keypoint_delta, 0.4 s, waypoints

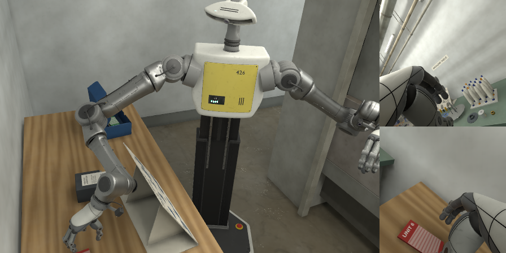R -309 897 731, -1 100 0, -88 0 -48, 65, tips 12 10 134, 25 92 135, 7 92 135, -11 43 71. L 566 568 776, -39 77 -51, 46 64 61, 34, tips 15 -26 134, 25 -76 136, 6 -76 135, -11 -76 131. Base. Camera 1009, 2 50 87, 100 -5 0

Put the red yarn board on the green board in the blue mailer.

R488560494500500500500500500t500500500i500500500m500500500r500500500 L500500500502503503498497498t500499500i500500500 B500500501
